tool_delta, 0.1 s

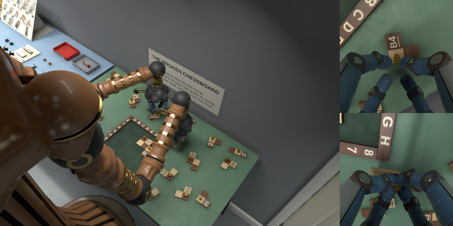R 77 1127 782, 0 100 2, 96 -1 28, 7, tips 0 -12 178, 14 0 178, 0 15 178, -13 -1 178. L -35 1128 972, 0 100 -1, -79 0 61, 26, tips 0 23 179, 23 0 179, 0 -23 179, -23 0 179. Base. Camera 1202, 2 77 64, 100 -3 0

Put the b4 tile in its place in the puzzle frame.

R489439501501499500493t500511494i484500490m500483490r516500491 L501500504500499490500t500501500i501500500m500499500r499500500 B500500500
